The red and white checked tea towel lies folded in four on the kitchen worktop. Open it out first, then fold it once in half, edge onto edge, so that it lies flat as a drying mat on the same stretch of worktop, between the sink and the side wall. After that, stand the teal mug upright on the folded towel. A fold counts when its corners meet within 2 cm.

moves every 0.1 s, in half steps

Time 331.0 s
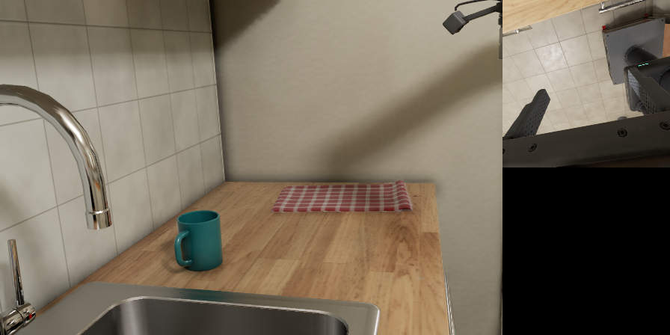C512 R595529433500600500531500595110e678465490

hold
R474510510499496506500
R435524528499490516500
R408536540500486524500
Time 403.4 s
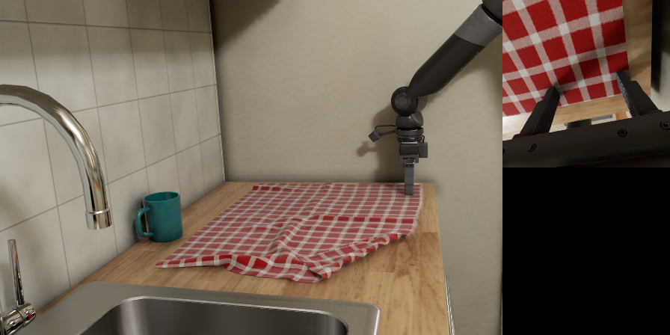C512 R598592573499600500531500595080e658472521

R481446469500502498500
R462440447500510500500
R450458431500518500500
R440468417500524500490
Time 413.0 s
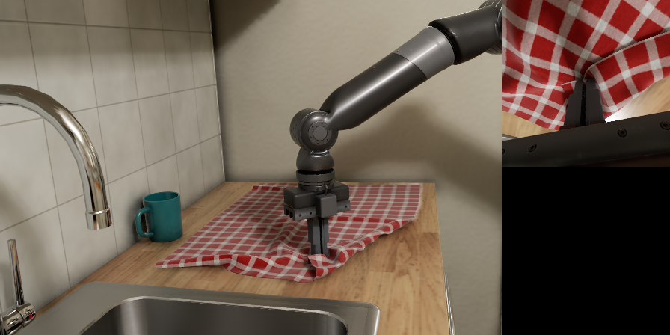C512 R526591473500600500593500535003e617494487

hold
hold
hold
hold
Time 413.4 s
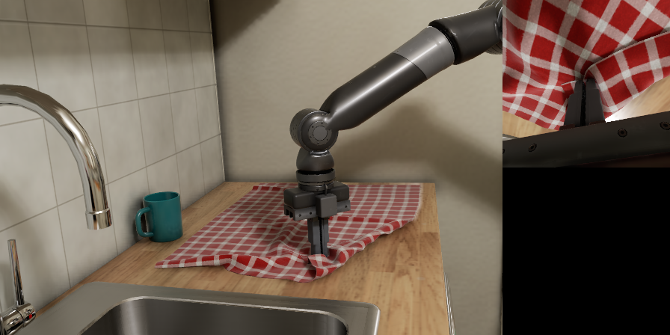C512 R526591473500600500593500535003e617494487

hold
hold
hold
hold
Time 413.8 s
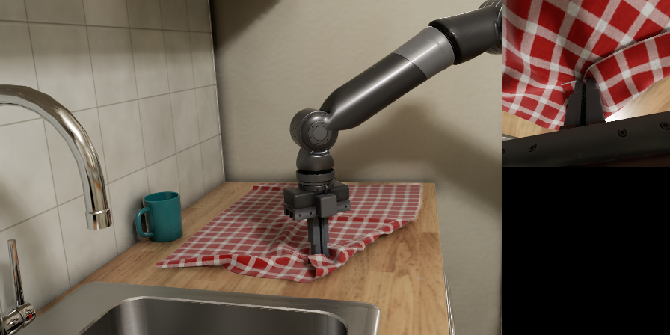C512 R526591473500600500593500535003e617494487

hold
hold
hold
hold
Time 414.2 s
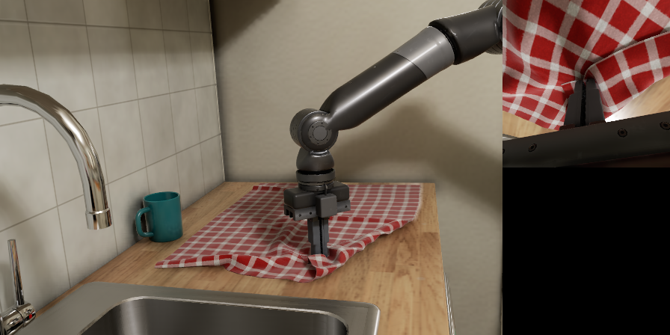C512 R526591473500600500593500535003e617494487

R512474498504486503500
R527446494510472504500
R537434482511466506500
R541446470511466506500
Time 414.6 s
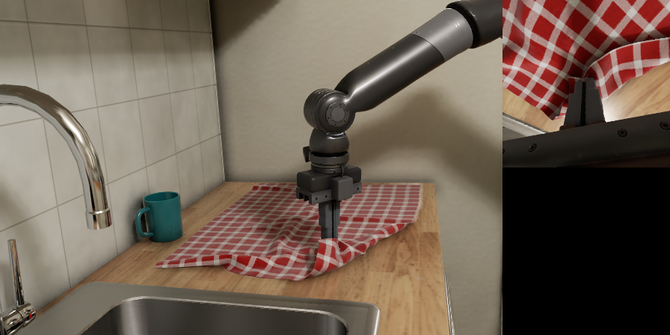C512 R532582470496600506585500553003e624488486

R545458459511464506500
R546468451512464504500
R547480445512466504500
R548492443512466504500
